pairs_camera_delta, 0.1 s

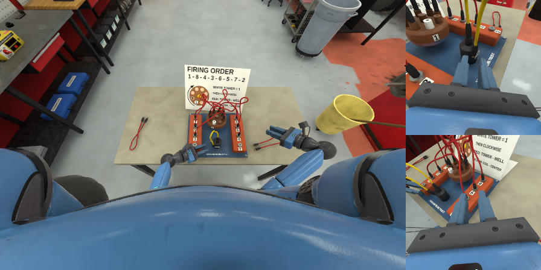R 349 -24 698, -61 -38 69, 73 -61 31, 23. L 11 79 795, 83 -24 50, 41 87 -28, 23. Base. Head 0 63. Camera 832, 0 -45 -89

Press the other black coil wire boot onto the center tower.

R: position x=+0 y=+0 z=+0 | L: position x=+0 y=+0 z=+0 | base forward=+0 left=+0 turn_left=+0.0
